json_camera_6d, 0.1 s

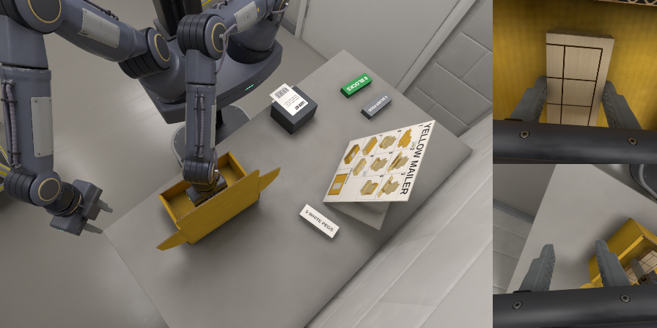R -360 138 765, 15 45 88, 29 -87 39, 44. L -110 114 973, 4 44 90, 82 -52 22, 58. Base. Camera 964, 0 -39 -92
{"right": {"position": [-0.360, 0.138, 0.765], "rotation": [-0.946, -0.194, 0.259, 0.287, -0.874, 0.393], "gripper": 0.044}, "left": {"position": [-0.110, 0.114, 0.973], "rotation": [-0.565, -0.731, 0.382, 0.824, -0.522, 0.220], "gripper": 0.058}, "base": [0.000, 0.000, 0.000]}

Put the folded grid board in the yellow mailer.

{"right": {"position": [-0.361, 0.139, 0.765], "rotation": [-0.946, -0.194, 0.259, 0.287, -0.874, 0.393], "gripper": 0.045}, "left": {"position": [-0.109, 0.116, 0.976], "rotation": [-0.565, -0.732, 0.380, 0.824, -0.523, 0.218], "gripper": 0.069}, "base": [0.000, 0.000, 0.000]}
